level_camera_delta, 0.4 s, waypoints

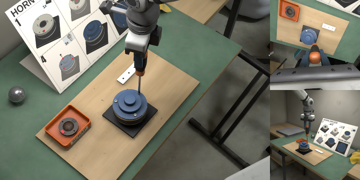R 19 766 584, 0 100 0, 29 0 96, 29. Camera 1014, 1 84 54, 100 -1 0

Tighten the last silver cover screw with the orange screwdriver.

R501495500500430500471
